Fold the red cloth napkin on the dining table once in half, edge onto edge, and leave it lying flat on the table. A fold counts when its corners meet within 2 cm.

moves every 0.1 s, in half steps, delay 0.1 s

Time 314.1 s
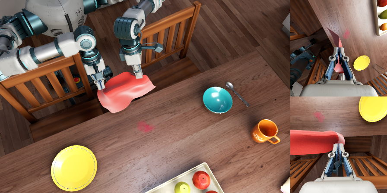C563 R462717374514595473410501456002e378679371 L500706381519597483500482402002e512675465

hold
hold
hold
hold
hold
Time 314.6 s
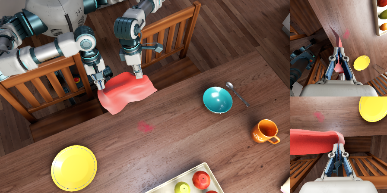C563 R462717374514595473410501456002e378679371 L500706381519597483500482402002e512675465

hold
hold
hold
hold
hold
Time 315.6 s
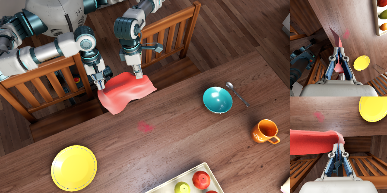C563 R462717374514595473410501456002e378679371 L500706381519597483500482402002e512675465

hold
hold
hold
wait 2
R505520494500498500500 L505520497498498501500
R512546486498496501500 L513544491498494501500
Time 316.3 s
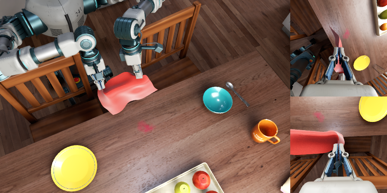C563 R462717374514595473410501456002e378680371 L501706381519597482500482402002e513676465

R523562477500494503500 L523562481498492501500
R530566469498492501500 L529566475498492501500e510534486
R532564462498492501500 L529566472497492500500e505534479
R536558457497492502500 L530562469496492501500e503536476
R538552451497492502500 L533560464496492501500e499540471
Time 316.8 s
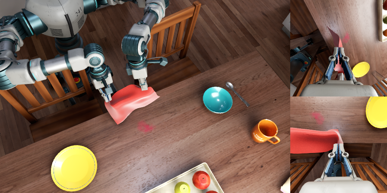C563 R471736364513595473414498449002e385690369 L508726374519597483508481402002e516685461

R541548447497492500500 L538558461498492501500e491538467
R541540444497492500500 L539552458498492501500
R541536441496492501500 L538550456496492501500
R545530436492492499500 L540546452494492499500
R546524433489492495500 L540544449
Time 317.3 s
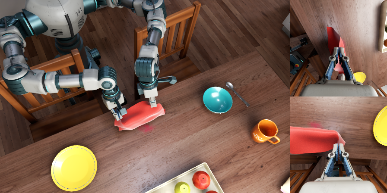C563 R483749348514595472418495443002e395699370 L520741362517597482516479404002e512695452

R541514434487492492500 L532540455496502491500
R540508435483492490500 L521538461494510485500
R538514436483494490500 L514536471493518483500
R532520445486494490500 L507540483495520486500
R503524490493492493500 L496538508500518490500e511516505
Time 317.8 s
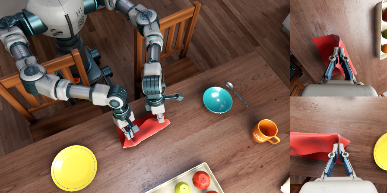C563 R493754332521591464421494439002e405706375 L526752352524594477506475403002e508703445

R473522539500492497500 L485532530504518492500e524506520
R458512565506494501500 L476518546503518490500e534498534
R457508567507494503500 L476510549501516492500
R473502541 L483502532502510496500
R490498514504500502500
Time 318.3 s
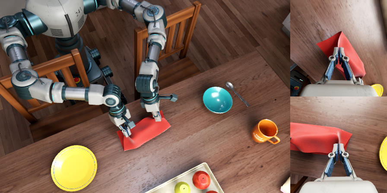C563 R486759343525590465425495434002e393705368 L522759360528592474488476404002e517701455

hold
L498498501500500500500
hold
hold
hold
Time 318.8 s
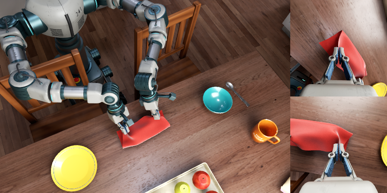C563 R486759343524591467425496434002e393705368 L521759361528593474488477403002e517701455

R515500477500486497500 L515498480505506494500
R534504454500474497500 L531498458510514490500
R535508453502470496500 L531498458514516488500
R526506471500468497500 L525498473512516486500
R508502504500468497500 L510496503511516485500
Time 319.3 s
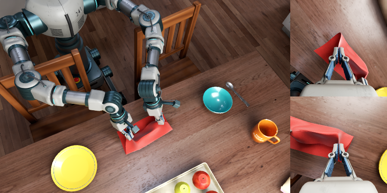C563 R493761335531591473438498421002e398710370 L528760353532593479477486404002e508705445

R493502532499470496500 L496494530510516486500
R485504545502470496500 L492494540511516487500
R487504544503470498500 L491498539513514491500e509490509
R493504527502480499500 L495500523510508493500
hold
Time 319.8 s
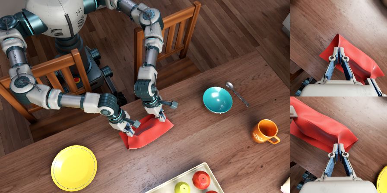C563 R491762343539590483462500407002e391712366 L527759360540590483463499407002e512701449

R497496502
hold
hold
R498496501
hold
R501496502 L499496506500498500500
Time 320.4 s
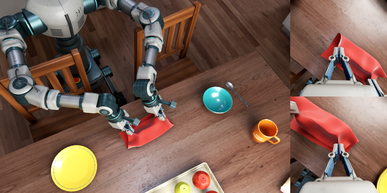C563 R491763343540590484463500407002e391712366 L527760360540590484463500407002e511701449

R510496503 L502496516500492500500
R517498503500500500530 L504496527500488500538
R514498502 L503496522500490500500
R504496502500500500500
hold
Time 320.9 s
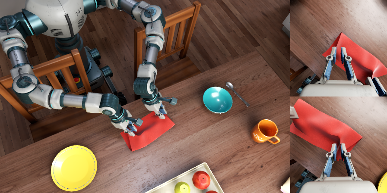C563 R494763343539591485463500407032e394712368 L528760364541590487469500405039e513700451

hold
hold
hold
hold
hold
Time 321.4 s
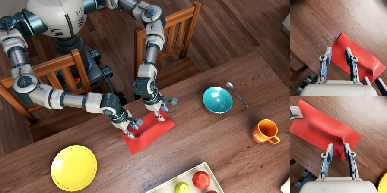C563 R494763343539591485463500407032e394712368 L528760364541590487469500405040e513700451

hold
hold
hold
R507478465500510500478 L493506517500500500472
R519468430500518500468 L486516529500500500460
R521502426500522500500 L491526529
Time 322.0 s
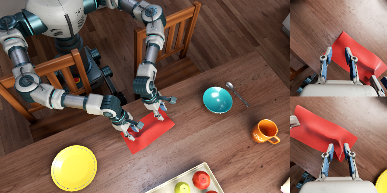C563 R497759333538591482456501410007e400711371 L526762367541590487469500405017e515700453

R516546440499520498500 L494532519
R507560465497512500500 L497538510
R499548488497506500500 L498534504
R496524501 L499518506e497514492
L499502508e499504498
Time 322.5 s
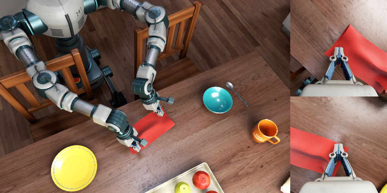C563 R499770326536591478448500414000e408718376 L526770369541590487469500405000e517704454

L503502515e505504504
L507502520e510504510
L511502522e511504512
L511502522e511506512
L509502523e510506510
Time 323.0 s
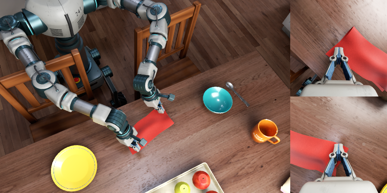C563 R499770326537590478448500414000e408718376 L528770374541590487469500405000e520703458

L508500521e508500511
R495496503 L505492514
R495480503 L502476506
R496452501 L501448502
R493432505 L497432502
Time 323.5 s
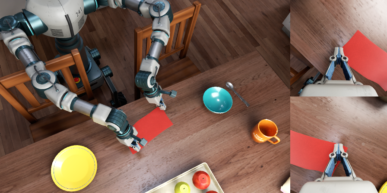C563 R499764326536591478448500414000e408715376 L529763376541590487469500405000e522700462

R493452507 L495452503
L497482502
R496500501
hold
R495494503
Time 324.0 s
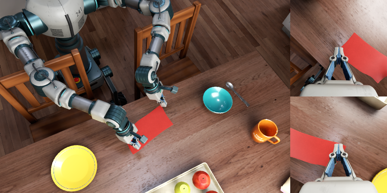C563 R499760326536591478448500414000e408713376 L529760376541590487469500405000e522698462

hold
R492482506500500500524 L498488501500500500524
R485456510 L500470503
R472436520500500500540 L497454507500500500540
R456432534500500500540 L496446512499500498538e496476505
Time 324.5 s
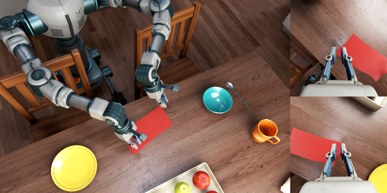C563 R497752328536591478448500414031e403708373 L529754377541590487469500405035e522695463

R444442542502500499540e432464467 L500446517500500500540
R436454548502500499533 L503448525500500500531
R432466553501498502532 L505454531500500500532
R431474554 L507462537
R436480551 L506468540
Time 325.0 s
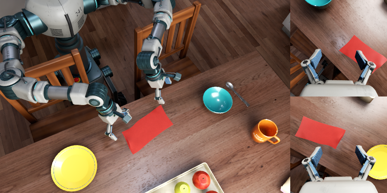C563 R480741341537590477449499414096e381699365 L531742384541590486469500405096e524689471

R442484546503500500500 L508476539
R457490533 L505482528
hold
R495498503
hold
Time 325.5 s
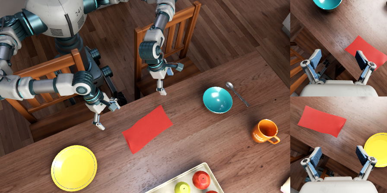C563 R472738348537590478449500414096e372697363 L532738390541590487469500405096e526688476

hold
hold
R500498503
hold
R498498501
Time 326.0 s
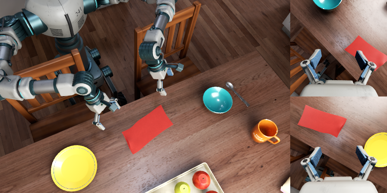C563 R472739348537590478449500414096e373697363 L532738390541590487469500405095e526688476

hold
hold
hold
hold
hold
